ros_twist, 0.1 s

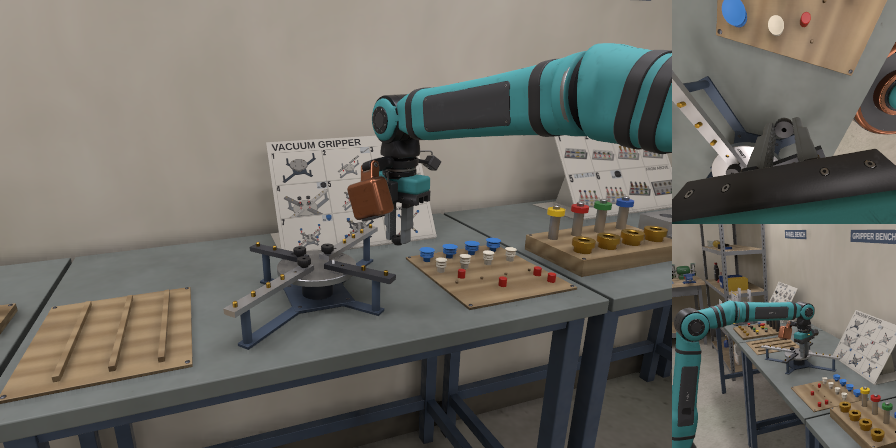R 716 65 117, 0 0 -100, -91 -40 0, 25. Camera -25 487 412, 89 -35 -30, -37 -93 -2

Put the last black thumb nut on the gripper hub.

twist: {linear: {x: 0.025, y: 0.196, z: 0.028}, angular: {x: -0.03, y: -0.01, z: 1.58}}
gripper: {position: 0.000}
